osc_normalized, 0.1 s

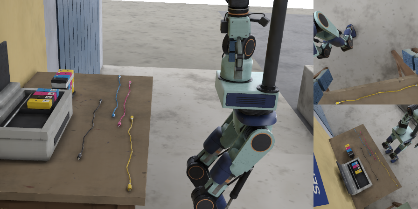R 116 422 346, -7 -9 -99, 2 100 -9, 138. Base. Camera 370 1741 737, 0 -93 -37, -100 -1 4

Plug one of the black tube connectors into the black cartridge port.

[0.096, -0.010, -0.021, 0.026, 0.022, -0.055, -0.43, 0.000, 0.000, 0.000]
